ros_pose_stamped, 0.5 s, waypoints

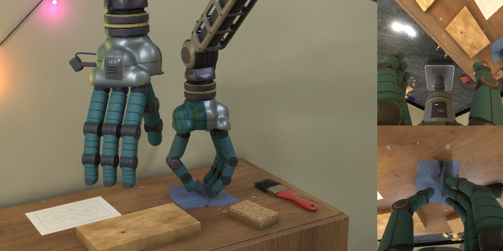R 749 -441 45, 0 1 -100, -83 -55 -1, 33, tips 0 -32 232, 37 29 235, 0 29 234, -37 29 235. L 757 -7 273, 0 0 -100, 0 -100 0, 202, tips 0 120 232, 37 -117 234, 0 -117 234, -37 -117 234. Camera 294 1078 677, 29 -91 -29, -95 -30 -3
right_pose: {position: {x: 0.7488, y: -0.4415, z: 0.0447}, orientation: {x: -0.882, y: 0.472, z: 0.001, w: 0.006}}
right_gripper: {position: 0.0332}
right_thumb: {thumb_x: 0.0000, thumb_y: -0.0321, thumb_z: 0.2319}
right_index: {index_x: 0.0368, index_y: 0.0290, index_z: 0.2346}
right_middle: {middle_x: 0.0000, middle_y: 0.0294, middle_z: 0.2345}
right_ring: {ring_x: -0.0368, ring_y: 0.0293, ring_z: 0.2345}
left_pose: {position: {x: 0.7568, y: -0.0073, z: 0.2734}, orientation: {x: -1.000, y: 0.000, z: 0.001, w: 0.001}}
left_gripper: {position: 0.2017}
left_thumb: {thumb_x: 0.0000, thumb_y: 0.1196, thumb_z: 0.2318}
left_index: {index_x: 0.0368, index_y: -0.1169, index_z: 0.2345}
left_middle: {middle_x: 0.0000, middle_y: -0.1169, middle_z: 0.2345}
left_ring: {ring_x: -0.0368, ring_y: -0.1169, ring_z: 0.2345}

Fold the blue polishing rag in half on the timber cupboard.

right_pose: {position: {x: 0.7522, y: -0.4489, z: 0.0418}, orientation: {x: -0.882, y: 0.472, z: -0.003, w: 0.001}}
right_gripper: {position: 0.0334}
right_thumb: {thumb_x: 0.0000, thumb_y: -0.0327, thumb_z: 0.2316}
right_index: {index_x: 0.0369, index_y: 0.0298, index_z: 0.2343}
right_middle: {middle_x: 0.0000, middle_y: 0.0296, middle_z: 0.2344}
right_ring: {ring_x: -0.0369, ring_y: 0.0291, ring_z: 0.2342}
left_pose: {position: {x: 0.7570, y: -0.0076, z: 0.2730}, orientation: {x: -1.000, y: 0.000, z: 0.000, w: 0.000}}
